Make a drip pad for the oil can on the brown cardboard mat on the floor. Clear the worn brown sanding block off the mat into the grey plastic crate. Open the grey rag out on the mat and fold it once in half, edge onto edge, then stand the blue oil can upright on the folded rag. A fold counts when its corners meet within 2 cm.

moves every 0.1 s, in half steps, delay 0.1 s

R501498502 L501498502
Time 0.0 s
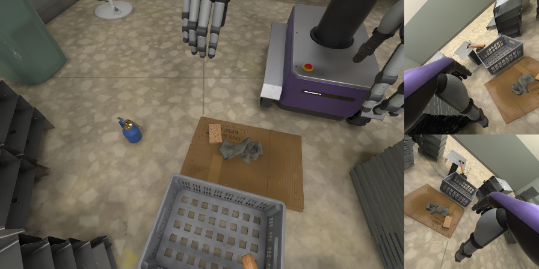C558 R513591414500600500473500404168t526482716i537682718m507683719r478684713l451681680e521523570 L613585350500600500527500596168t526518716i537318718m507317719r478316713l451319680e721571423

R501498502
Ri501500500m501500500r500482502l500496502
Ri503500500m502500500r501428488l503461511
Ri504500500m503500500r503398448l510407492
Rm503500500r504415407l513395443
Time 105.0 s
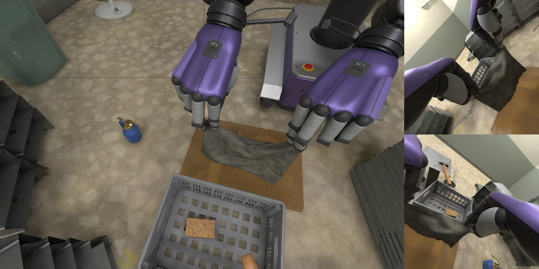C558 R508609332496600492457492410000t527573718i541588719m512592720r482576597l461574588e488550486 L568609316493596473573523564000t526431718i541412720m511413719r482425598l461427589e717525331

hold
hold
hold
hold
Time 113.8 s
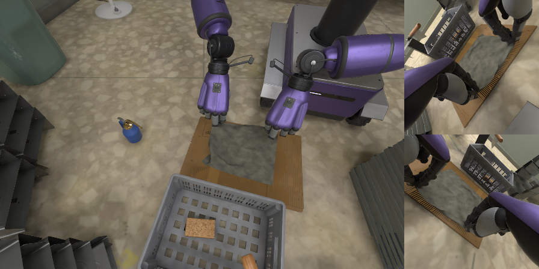C558 R522684391502600509485509402000t527573718i541588720m511591721r482576597l461574588e494547521 L587684373516598506554486583000t527431718i541412720m511413719r482425598l461427589e710568383

R489452460498508501500t502520493i498491496m499489494 L490452453496504500500
R488454454498510501500t502522492i497490496m499488494 L487456448495506503500e497480463
R487460452498510501500t502524491i497489496m499487493 L485460444495506503500e495478462
R484466447497508502500t503527490i496488496m499485493 L486466439495506503500e497480465
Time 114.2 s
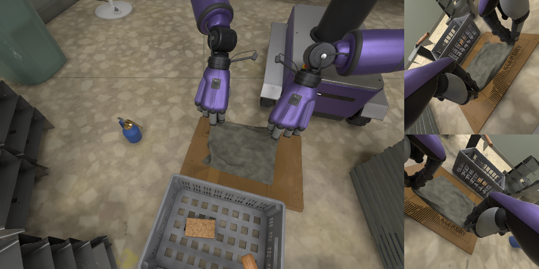C558 R520673383502600507478508403000t527574718i542588719m511591720r482576597l461574588e493547519 L584673364514599502557490581000t527431718i541412720m511413719r482425598l461427589e712565376

R483472445497508502500 L486474437497506502500e495482471
R483480445497508502500t502524491i497489495m499487493 L484480434495504503500e492482473
R484490443497508502500t502526490m498486492 L485490435495504503500e489482476
R484500443497510502500t502523492i497490496m498487494 L485498435494506506500e490484483
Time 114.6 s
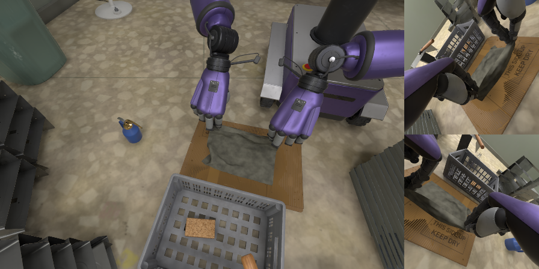C558 R516668372501600506472506404000t527574718i541588720m511591721r482576597l461574588e494551512 L581668350513599498561494579000t527431718i541412720m511413719r482425598l461427589e711561369

R483510445497510502500t502526491i496489496m499486493 L485510435494506506500e489488488
R484516447495508503500t503527490i496488496 L485518435492504507500e486490492
R485526449495510503500m499485492 L487526441492504507500e485494497
R485532449493510504500i496487495 L487530443490504508500e483496503
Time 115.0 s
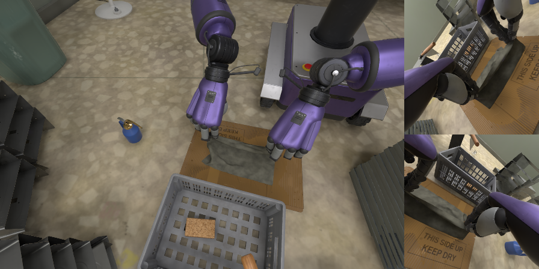C558 R512670359501600505465505406000t527574718i542588720m512591721r482576597l461574588e498557503 L577670336512599494564497576000t527431718i541412720m511413719r482425598l461427589e708557365

R487536452493510504500 L487536448490506508500e480498509
R488542458493510504500 L489542451490506508500e474498515
R489548465493510504500 L493548458491504509500e471502521
R492550473493508504500 L494548469493502508500
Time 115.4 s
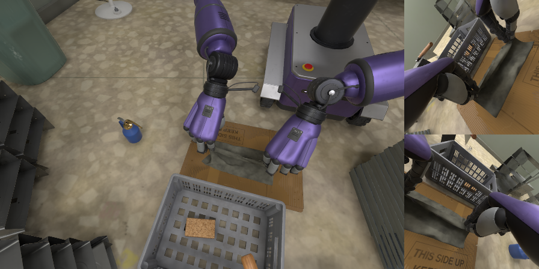C558 R509678349501600503459503409000t526574718i541588720m511591721r482576597l461574588e506564493 L574679324510599490568501574000t527431718i541412720m511413719r482425598l461427589e703556365

R495544482495506503500 L498544480492502507500
R497534490495506503500 L499532489492502507500
R498518497 L501516497
R501506502
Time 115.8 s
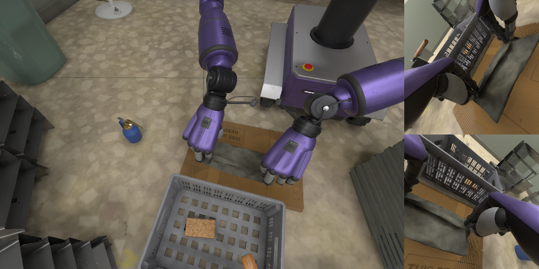C558 R508688344501600502454502411000t526574718i541588720m511591721r482576597l461574588e513568487 L572688319507599487569504572000t526431718i541412720m511413719r482425598l461427589e697556369

L501498502
Rt502521492i498490496m499488494
Rt501514495i498493497m500491495r500501499l500500499
Rt501513496i498494498m500492496l501500500
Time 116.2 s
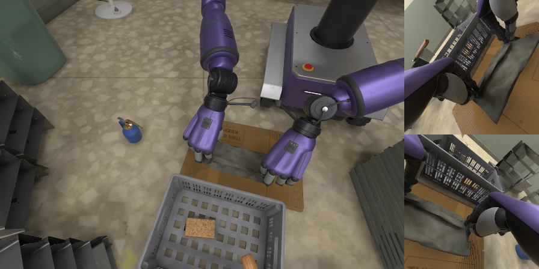C558 R508689343500600500454500411000t527574718i541588720m511591721r482576597l461574588e514569488 L572689318506599486569507572000t526431718i541412720m511413719r482425598l461427589e697556370

hold
hold
Rr500500501
hold
Rl501500501
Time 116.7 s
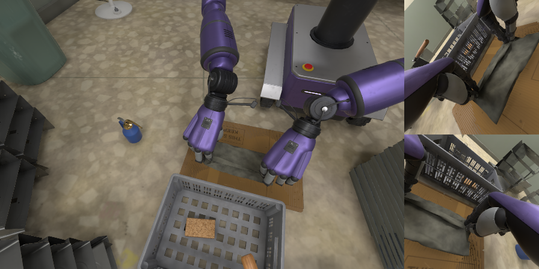C558 R508689344500600500454500411000t527574718i542589720m512591721r482576597l461574588e515569488 L572689318505599485569507572000t526431718i541412720m511413719r482425598l461427589e697556370

hold
Rt500507497i499498499m499496497r500499503l501499502 Lt502480493i498507497m499506496r500501503l501501502
Rt500495499i500505500m499505498r500496510l501498506 Lt501496497i500493500m500493499r501505506l502504508
Rt499486500i501512499m500512499r500497510l502494510 Lt500508499i500486501m500483500r500503514l501503509
Rt500486500i501513500m500513499r500497513l501496511 Lt500511500i500484500m500483501r500502508l501503511
Rt500488500i500514500m500510500r500498508 Lt499513502i500486500m500487501r500501505
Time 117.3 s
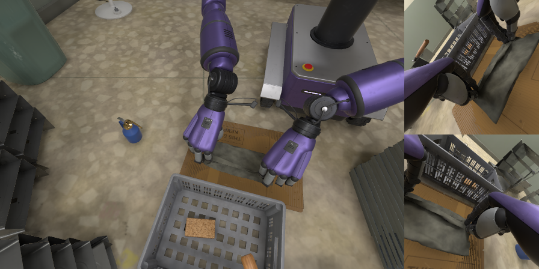C558 R508689344500600500454500411000t527569717i542593720m511596719r483572606l462570595e515569488 L572689318505599485569507572000t527430716i541406720m511406718r483429606l462430596e697556370

Rt500496500i499506500m500503500r500498505l501501505 Lt500505501i500494499m500496500r500500504l501501505
Rr500499502l501500503 Li500499500
Rl501500502 Lm500501500r500500504
hold
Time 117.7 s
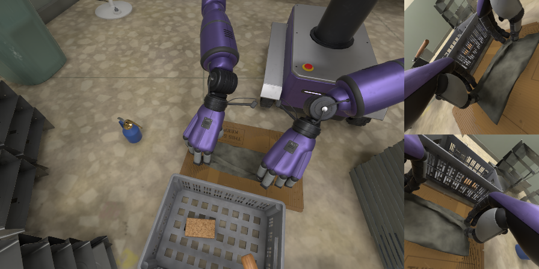C558 R508689344500600500454500411021t526558718i541605719m511605719r483570615l463568604e515569488 L572689318505599485569507572022t526442718i541394719m511394719r483429613l462432604e697556370

Li500501500
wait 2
R495476496t500494500i500506500m500506500 L502474495t500505500i500494500m500494500
R492454490 L503452489
R490436490e473484492 L504436486e523486467
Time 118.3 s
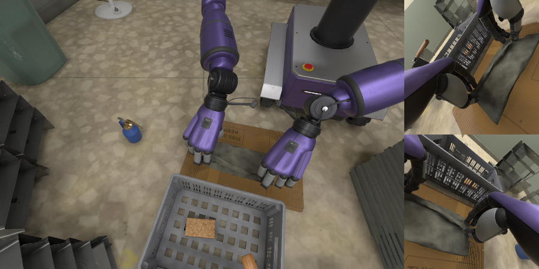C558 R508688343500600500454500411022t526557718i541606719m511606719r483570615l463568604e514569488 L572688318505599485569507572023t527443718i541394719m511393719r483430615l463432604e699557369

R493438492e470484492 L506440490t500502500e517484465
R493440495e473484492 L507442492e515484469
R495438496e475486491 L505442493
R494446497e478486489 L503448494
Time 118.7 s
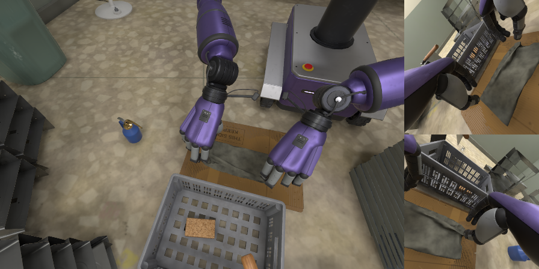C558 R506675342499600499453499412032t526553718i541611719m511611719r483570615l463568604e509566490 L573675316504599484569508572032t526447718i541389720m511389719r483430615l463432604e706555362

R497460499e484490488 L503460496
R499478498 L503478498
hold
R500498500
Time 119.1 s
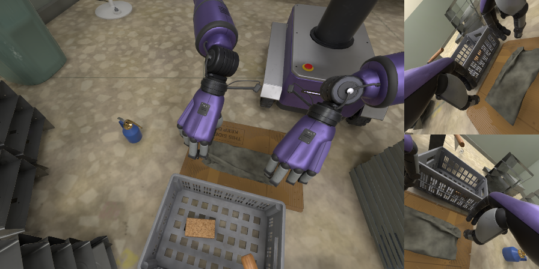C558 R505666341499600500454499411032t526553718i541611719m511611719r483570615l463568604e505563491 L574666315505599485569508572033t526447718i541389720m511388719r483430615l463432604e710552358

hold
hold
hold
R500516504491500505500
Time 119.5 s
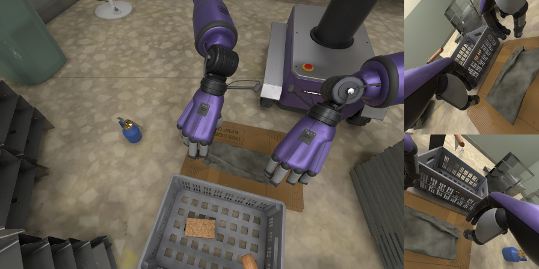C558 R505666341500600500454500411032t526553718i541611719m511611719r483570615l463568604e505563491 L574666315505599485569507572033t526447718i541389720m511389719r483430615l463432604e709552357

R499532507481500511500
R501544511476500511500
R499542510475500512500
R498540508477500513500
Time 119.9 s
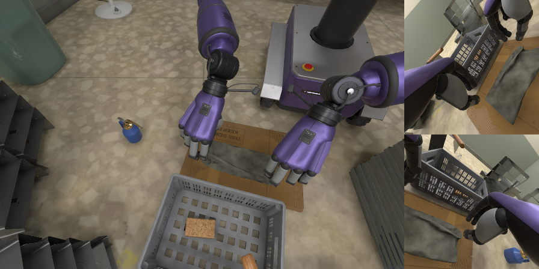C558 R504672341495599490454489412032t526553718i541611719m511611719r483570615l463568604e511566496 L574666315506599485569507572033t526447718i541389720m511389719r483430615l463432604e709552358

R499542507481502511500
R500540500488502507500
R499540494e542522477
R494534485e527518462
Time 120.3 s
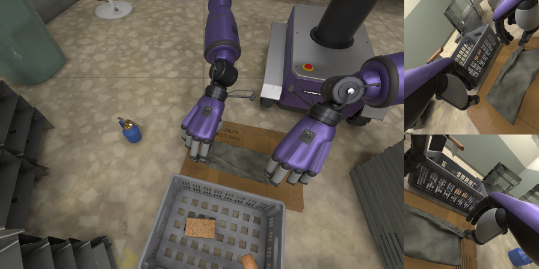C558 R503680341489597478456475414032t526552718i541611719m511611719r483570615l463568604e524572501 L574666315505599485569507572033t526447718i541389720m511389719r483430615l463432604e709552357

R493532483e521514459
R495524482e517512461
R494516485e515510466
R498506492e510506476
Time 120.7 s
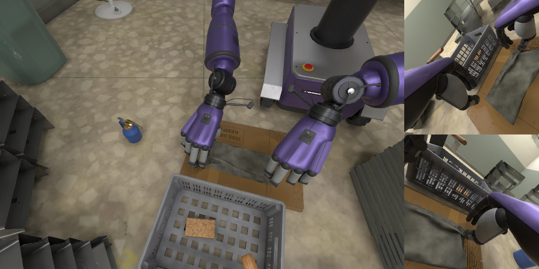C558 R502688338489597477456475414032t526552718i541611719m511611719r483570615l463568604e528575496 L574666315505599485569507572033t526447718i541389720m511389719r483430615l463432604e709552357

Re507504484
hold
R502498499498500501500
R500500500
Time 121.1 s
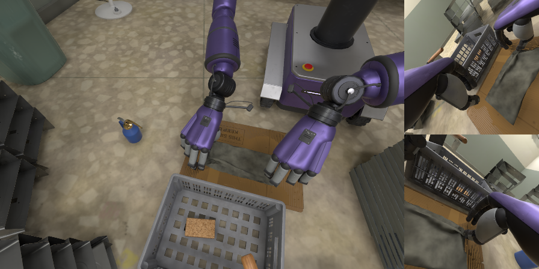C558 R501689337488597477455474414032t526552718i541611719m511611719r483570615l463568604e529575494 L574666315505599485569507572033t526447718i541389720m511389719r483430615l463432604e709552357

hold
hold
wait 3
R500500500
hold
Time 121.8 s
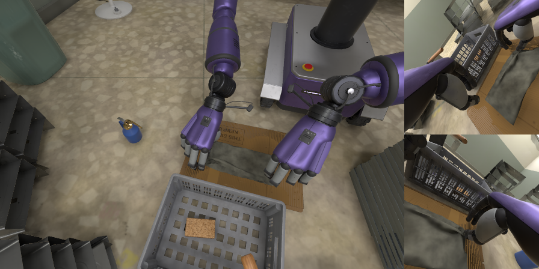C558 R501689337488597477456474414032t526552718i541611719m511611719r483570615l463568604e530576494 L574666315505599485569507572033t526447718i541389720m511389719r483430615l463432604e709552357

R500500500
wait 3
R500500500
R500502500
R500502500
R500504500
hold
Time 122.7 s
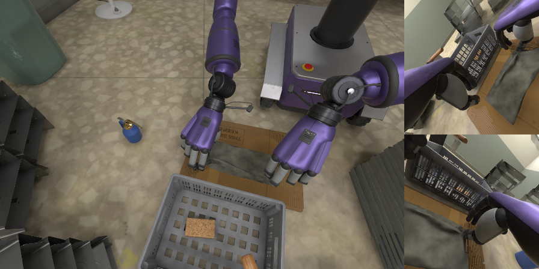C558 R501690336488597477456474414032t526553718i541611719m511611719r483570615l463568604e530576494 L574666315505599485569507572033t526447718i541389720m511389719r483430615l463432604e709552357

R498502497
R496502493
R494500490
R493500488
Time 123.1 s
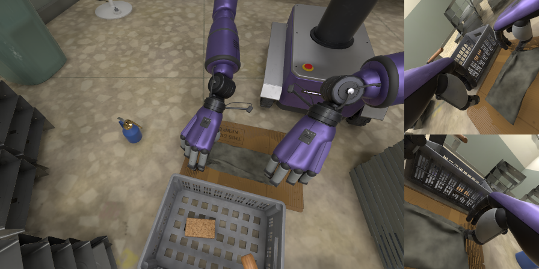C558 R501690336488597477455474414032t526553717i541611719m511611719r483570615l463568604e529576493 L574666315505599485569507572033t526447718i541389720m511389719r483430615l463432604e709552357

R493500488
R494498490
R494498490
R495498487
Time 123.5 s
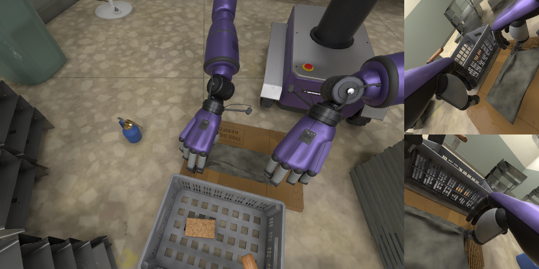C558 R500690333488597477456474414032t526553717i541611719m511611719r483570615l463568604e529576490 L574666315505599485569507572033t526447718i541389720m511389719r483430615l463432604e709552357

R497496490
hold
hold
R500498500
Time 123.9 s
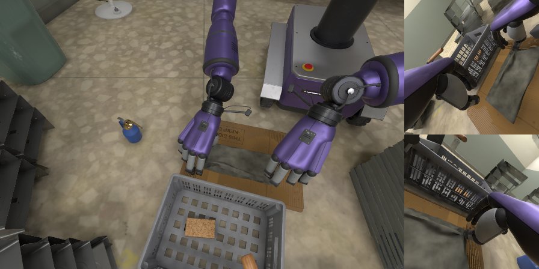C558 R499689331488597477456474414032t526553718i541611719m511611719r483570615l463568604e528576488 L574666315505599485569507572033t526447718i541389720m511389719r483430615l463432604e709552357

hold
R500486500
R500468500
R496452500502500499500
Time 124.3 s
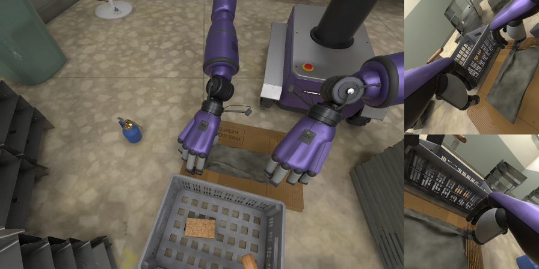C558 R499688331488596477455474414032t526553718i541611719m511611719r483570615l463568604e528576489 L574666315506599485569507572033t526447718i541389720m511389719r483430615l463432604e709552357

R495446498507500496500
R492444498512500493500
R491444496517500490500
R492450498519498489500e416458460
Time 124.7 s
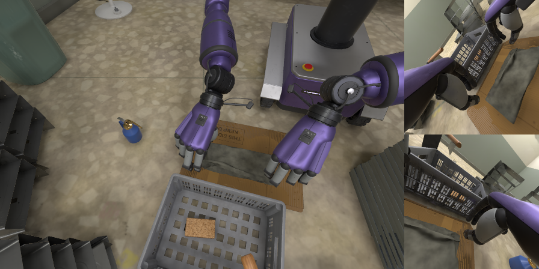C558 R497677331490598482454479414032t526553718i541611719m511611719r483570615l463568604e520572491 L574666315506599485569507572033t526447718i541389720m511389719r483430615l463432604e709552357

R493458499517498490500e427462460
R494472501511498491500
R498486501
hold
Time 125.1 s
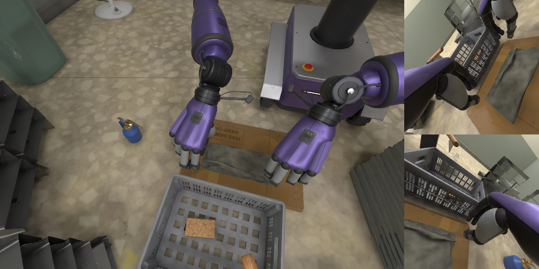C558 R496670332495600491453490412032t526553718i541611719m511611719r483570615l463568604e507565487 L574666315506599485569507572033t526447718i541389720m511389719r483430615l463432604e709552357

hold
hold
R490474508500496500500t500492500i500508500m500508500 L512480518
R479446516500492500500t500484500i500516500m500516500 L525462536499498503500
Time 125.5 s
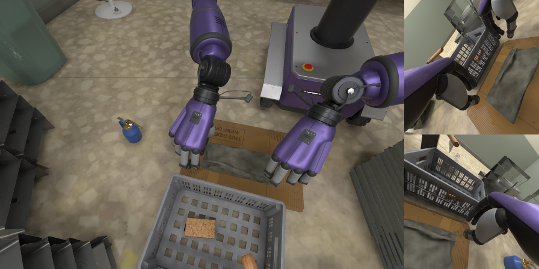C558 R496669332496600492454491412032t526553718i541611719m511611719r483570616l463568604e505564486 L574666315506599485569507572033t526447718i541389720m511388719r483430615l463432604e709552357

R468418525501490497500t500477500i500521500m500521500 L536446553497496504500
R465412531503488496500t500474500i500524500m500523500 L547448563498496501500e554510498
R453414535503488496500t500474500i500526500m500525500 L557452569502496499500e555510497
R443418537502488495500m500519500 L563456568502496499500e556512501
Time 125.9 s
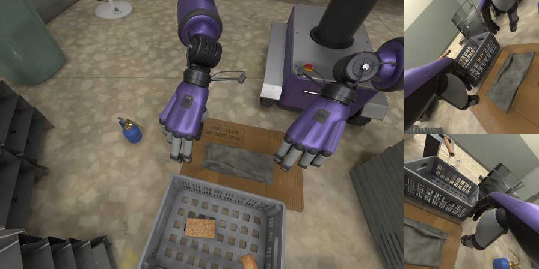C558 R490653337496600491461490409087t526525718i541638720m511638719r483570615l463568604e494555493 L582654327501599483566512574033t526447718i541389720m511388719r483430615l463432604e722555357

R428436543503486494500 L570466568503496496500e557514507
R412454544503482494500 L576474567503494496500e557514512
R404472545503482494500 L577478565501494497500e558514513
R397482546502486495500 L576482563501496497500e553512514
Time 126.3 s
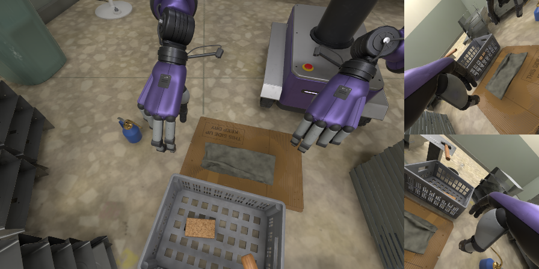C558 R474641346499600492472492404115t526511718i541652720m511653719r483570615l463568604e476535500 L597646341499598483563514576033t526447718i541389720m511388719r483430615l463432604e738559358

R397488546500488496500 L568484556502496495500e546510513
R399488545500488496500 L558486546502496495500e534506511
R411488538501490497500 L539492533
R426488532499494498500 L526496522
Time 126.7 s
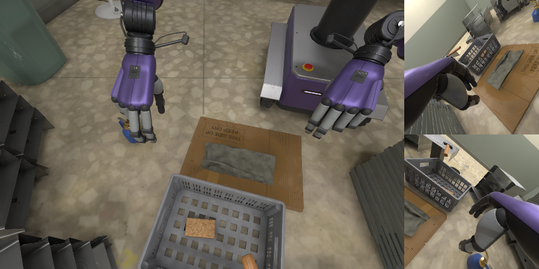C558 R454640355503600493482494402115t526511718i541652719m511653719r483570615l463568604e462513501 L611642352497598482561516578033t526447718i541389720m511388719r483430615l463432604e751562362

R438490528499496498500 L518496515502498495500
R442496528502494499500 L513496511
R445498524502492499500e502510487
R448500522502492499500e514538497
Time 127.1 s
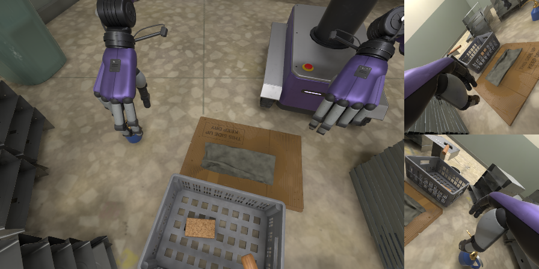C558 R441639361504600494488494401115t526511718i541652719m511653719r483570615l463568604e457501499 L614642355499598482560515578033t526447718i541389720m511388719r483430615l463432604e754562364

R447502525502494499500e520552503 L500498500502500499500
R438510528500494500500
R420522538500492500500
R420530538501492497500
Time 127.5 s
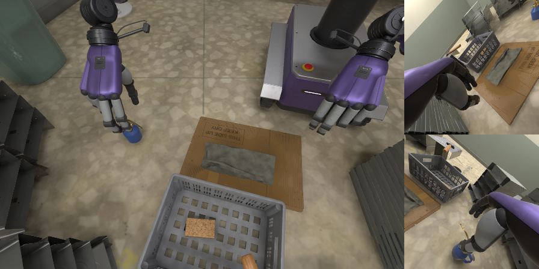C558 R428640365505600494495494400115t526511718i541652719m511653719r483570615l463568604e459507501 L614642355499599483560514578033t526447718i541389720m511388719r483430615l463432604e754563363

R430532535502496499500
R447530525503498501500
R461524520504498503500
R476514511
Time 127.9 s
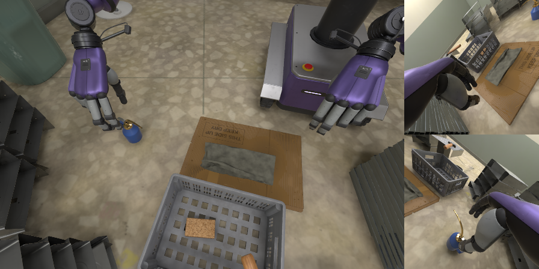C558 R415646372509599494501494400115t526511718i541653719m511653719r483570615l463568604e464519497 L614641355499599483560514578033t526447718i541389720m511388719r483430615l463432604e754562363

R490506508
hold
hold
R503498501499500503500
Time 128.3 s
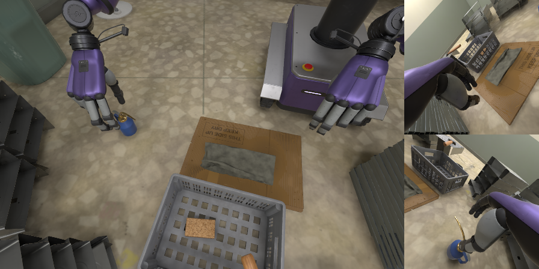C558 R412648373508600495501495400115t526511718i541653719m511653719r483570615l463568604e465521495 L614642355499599483560514578033t526447718i541389720m511388719r483430615l463432604e754562363

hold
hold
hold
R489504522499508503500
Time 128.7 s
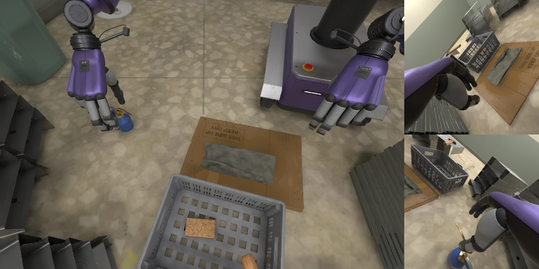C558 R412648372507600495501495400115t526511718i541653719m511653719r483570615l463568604e465520496 L614642355499599483560514578033t526447718i541389720m511388719r483430615l463432604e754562363

R479510544498516505500
R472516557498522508500
R474524556498522508500e504496528
R477538549498516505500e512518509
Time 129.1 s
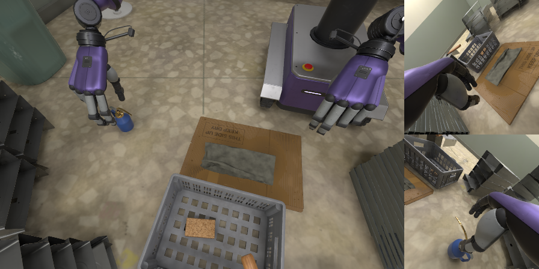C558 R408650381501600494488494401115t526511718i541653719m511653719r483570615l463568604e464517503 L614642355500599483560514578033t526447718i541389720m511388719r483430615l463432604e754562363

R479550539497510504500e522542490
R490564526e530562472
R493566513501502502500e533570456
R497566504e534568447
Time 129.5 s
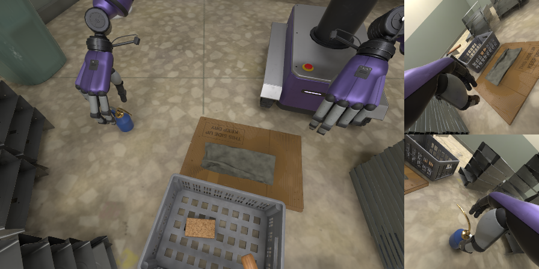C558 R404662388499600492482492402115t526511718i541653719m511653719r483570615l463568604e468523506 L614642355499599483560514578033t526447718i541389720m511388719r483430615l463432604e754562363

R499566503e531562441
R498564501
R500560500
R502550499
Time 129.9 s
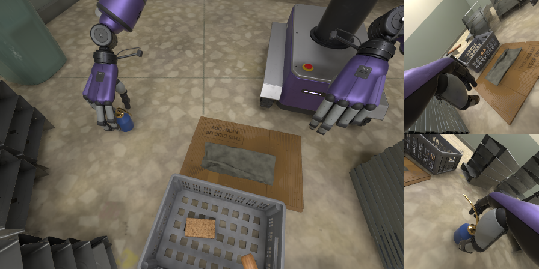C558 R403676389500600492483492402115t526511718i541653719m511653719r483570615l463568604e476536496 L614642355499599483560514578033t526447718i541389720m511388719r483430615l463432604e754562363

R503536501
R503518501
hold
Rr500500502 L501500502
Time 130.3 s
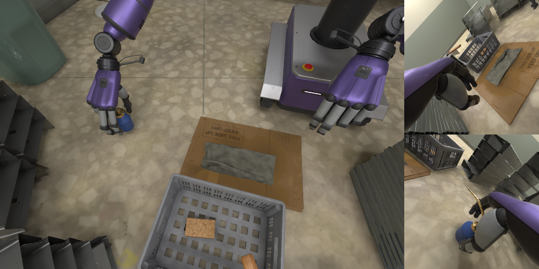C558 R403682388499600493482493402115t526511718i541653719m511653719r483570615l463568604e480542489 L614642355499599483560514578033t526447718i541389720m511388719r483430615l463432604e754562363

hold
hold
hold
Rr500500499
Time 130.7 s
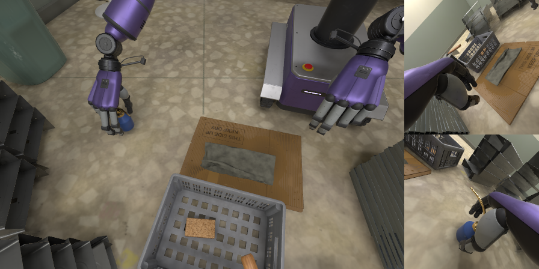C558 R403683389498600493482493402115t526511718i541653719m511653719r483570616l463568605e480542489 L614642355499599483560514578033t526447718i541389720m511388719r483430615l463432604e754562364

R503496501
hold
hold
hold
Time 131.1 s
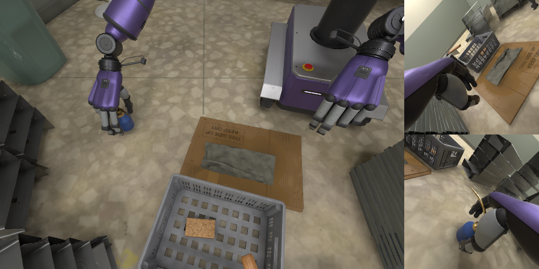C558 R403683389498600493482493402115t526511718i541653719m511653719r483570616l463568604e480542490 L614642355499599483560514578033t526447718i541389720m511388719r483430615l463432604e754562364

R495496507t500508500i500492500m500492500
R492496514502500499500t500512500i500488500m500488500
R489496518t500511500i500488500m500488500
R492494514502500499500t500510500i500488500m500488500
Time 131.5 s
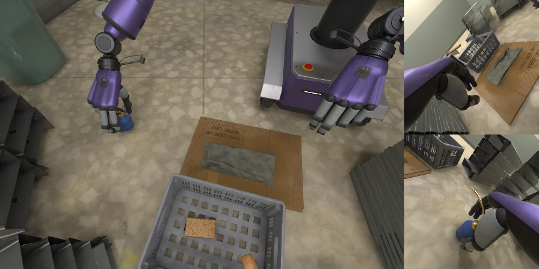C558 R402683390498600494482494402097t526520718i541643719m511643719r483570616l463568604e480542490 L614642355499599483560514578033t526447718i541389720m511388719r483430615l463432604e754562364

R496496509502502499500t500509500i500488500m500488500
Rt500509500i500488500m500488500
Rt500509500i500488500m500488500
Rt500499500i500500499m500500499
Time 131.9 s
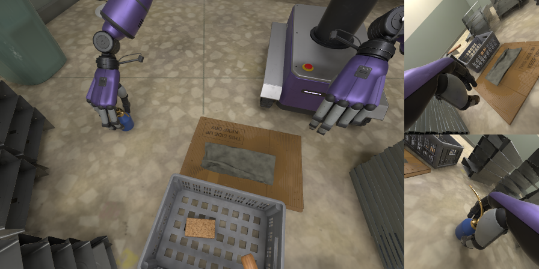C558 R401683392499600495481495402073t526529718i541628720m511628719r483570615l463568604e479541489 L614642355499599483560514578033t526447718i541389720m511388719r483430615l463432604e754562364

Rt500506499i500500499m500500499r500501497l500501497
Rt501515498i499497499m500496498r500500495l501501495
Rt501521497i499492499m500492498r500500495
Rr500500495l501501496
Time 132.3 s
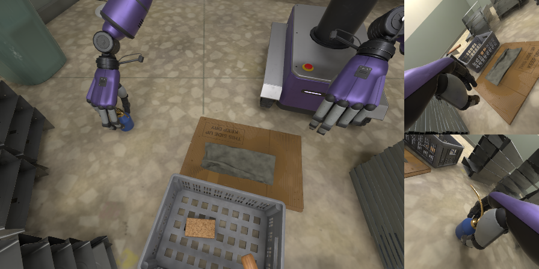C558 R401683392499600495481495402069t527532718i541626719m511628719r483571612l463569601e479541489 L614642355499599483560514578033t526447718i541389720m511388719r483430615l463432604e754562364

Rt500522496i499489498m499487497r500501495l501501496
Rr500501495l501501496
Rr500501495l501501496
R499496503r499501495l500501496
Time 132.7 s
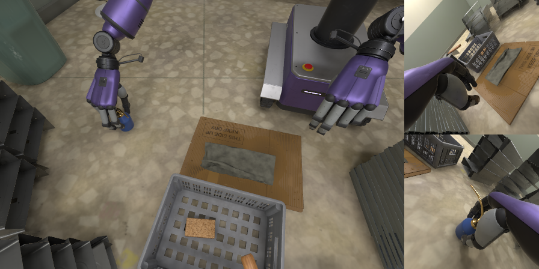C558 R401683392499600495481495402067t527533717i541625719m510627719r483571606l463571596e479541489 L614642355499599483560514578033t526447718i541389720m511388719r483430615l463432604e754562364

Rr499501495l500501496
Rr499501496l500501496
Rm500488497r500502497l500501497
hold
